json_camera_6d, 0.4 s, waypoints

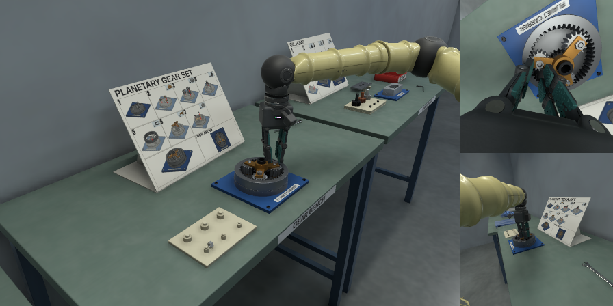R 124 1 1006, 1 90 44, -99 6 -11, 21. Base. Camera 530, 0 -90 -44
{"arm": {"position": [0.124, 0.001, 1.006], "rotation": [0.124, 0.438, -0.891, -0.992, 0.059, -0.109], "gripper": 0.021}, "base": [0.000, 0.000, 0.000]}

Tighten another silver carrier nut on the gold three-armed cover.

{"arm": {"position": [0.129, 0.001, 1.004], "rotation": [-0.210, 0.438, -0.874, -0.978, -0.088, 0.191], "gripper": 0.000}, "base": [0.000, 0.000, 0.000]}
